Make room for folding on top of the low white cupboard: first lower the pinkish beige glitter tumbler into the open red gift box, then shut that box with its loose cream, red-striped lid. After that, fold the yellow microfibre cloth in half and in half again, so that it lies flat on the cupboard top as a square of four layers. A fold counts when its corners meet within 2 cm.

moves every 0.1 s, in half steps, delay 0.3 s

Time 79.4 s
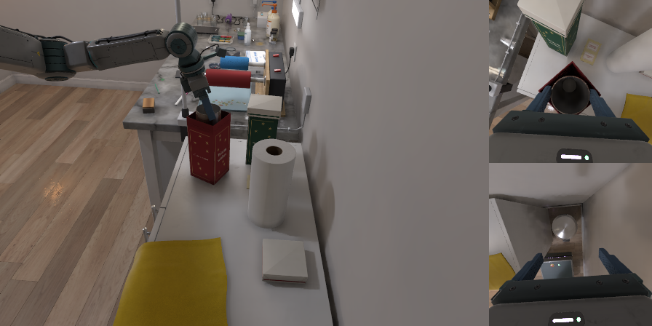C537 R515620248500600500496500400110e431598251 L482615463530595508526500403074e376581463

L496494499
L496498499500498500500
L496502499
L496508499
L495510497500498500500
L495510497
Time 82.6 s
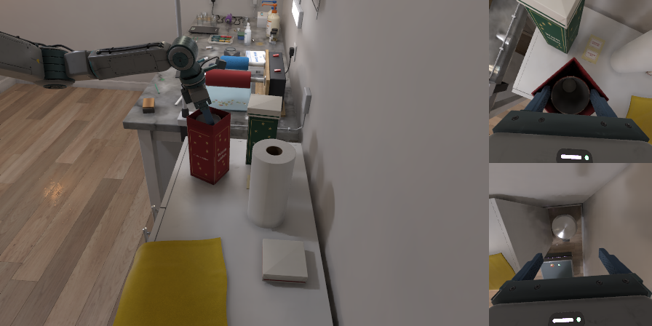C537 R515620247500600500496500400110e431598251 L482623463530595508527500404078e376585460

L487436493
L488422489
L498436461498504501500
L515460426499506503500
L531490392499510504500
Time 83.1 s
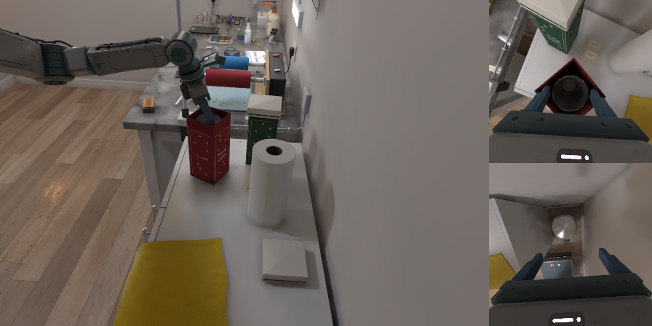C537 R516620248500600500496500400110e431598251 L481619463530595508527500404078e375582462

L542506372500510506500
L548512364500512506500
L546514360500512506500
L544514360499512504500
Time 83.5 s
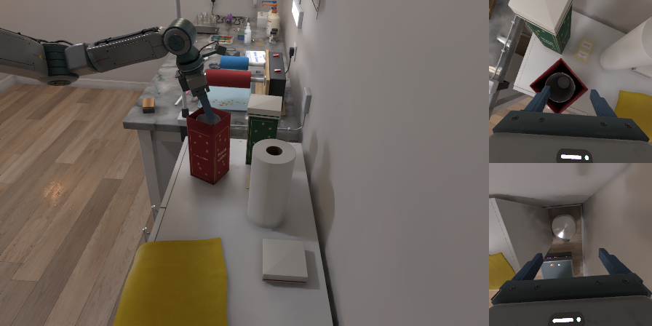C537 R515620248500600500496500400110e431598251 L482611455529595507524500403078e380585459

L543514361499512504508
L545514362499512504500
L547518362500512506516
L549522363500512506500
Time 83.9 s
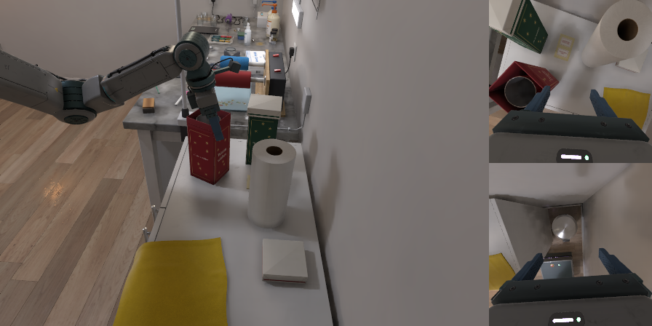C537 R516620247500600500496500400110e431598251 L490614433526596505518500402078e396602439

L552526364500512506509
L556534370501512504500
L557540375501512504508
L562552382499512504500
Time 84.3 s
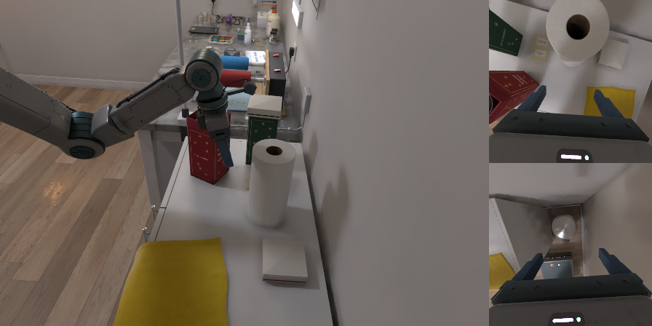C537 R515620247500600500496500400110e431598251 L498618411523597503512500401094e408612415

L567562393499512504500
L572578408499510504500
L578590428499510504500
L578602448499510504500
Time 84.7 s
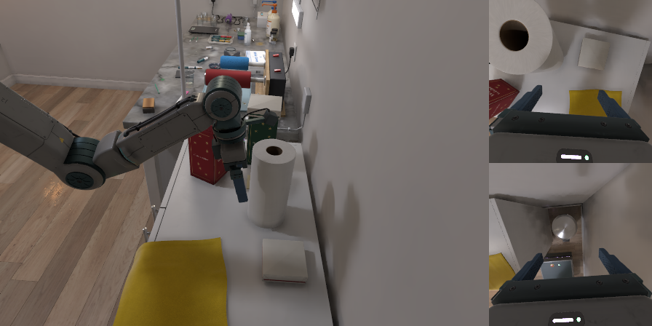C537 R515620247500600500496500400110e431598251 L508624391521598502505500400110e417614393

L579608465
L574608477500508500500
L571602484500506500500
L557584488500506500500
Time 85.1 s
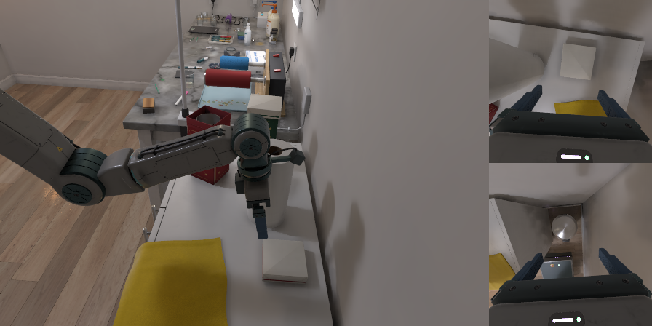C537 R515620247500600500496500400110e431598251 L520638378517599500499500400110e424611379

L542562493
L524536497
L509516501
hold
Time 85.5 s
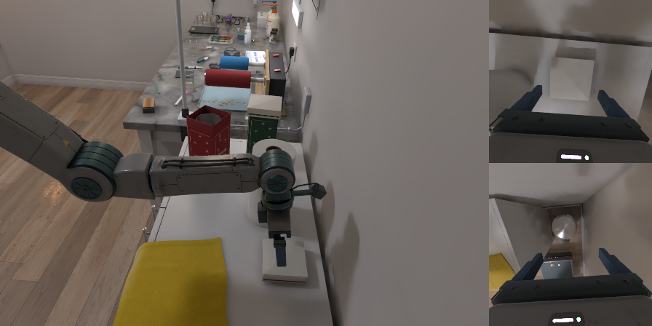C537 R515620247500600500496500400110e431598251 L532655374515599499495500400110e433603376

hold
hold
hold
L498498501
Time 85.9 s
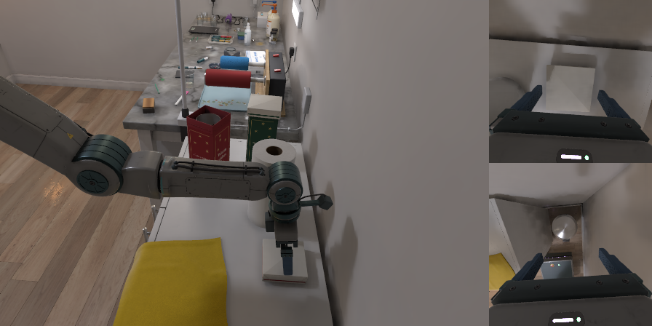C537 R515620247500600500496500400110e431598251 L536660374516599499494500400110e436599375

hold
L498500501
L496504501
L496508499500498500500
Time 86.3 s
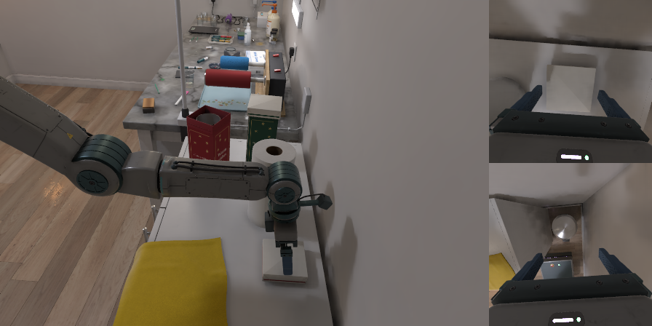C537 R515620247500600500496500400110e431598251 L536660374516599499494500400110e436599375

L496512499
L496512499500496500500
L497512499
L497512499
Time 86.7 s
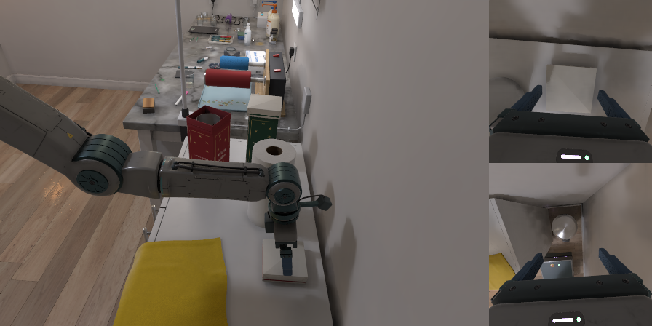C537 R515620247500600500496500400110e431598251 L536661374516599499495500400110e436599375

L497512499
L496512501
L496512501
L496512501
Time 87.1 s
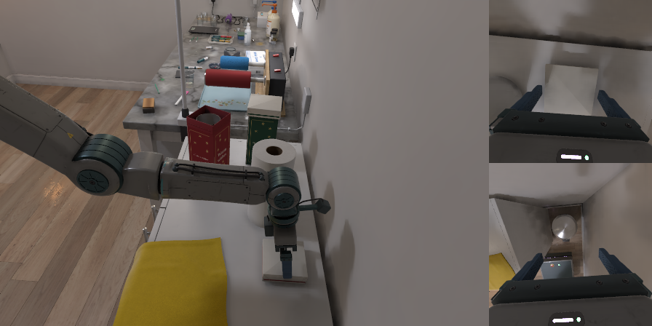C537 R515620247500600500496500400110e431598251 L536664374516599499496500400110e436598375

L498512501
L497512499
L497510499
L496510499
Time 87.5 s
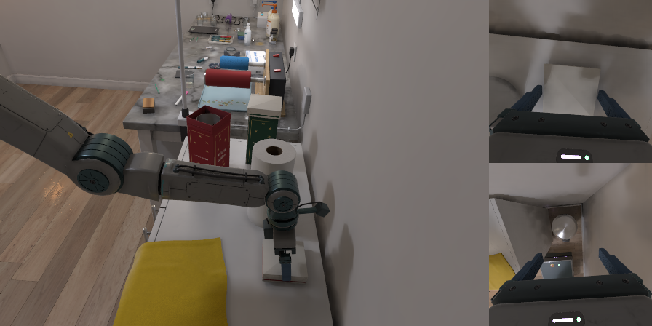C537 R515620247500600500496500400110e431598251 L535666374516599499496500400110e436598375

L496512501
L498512501500500500500
L498508501
L496504499
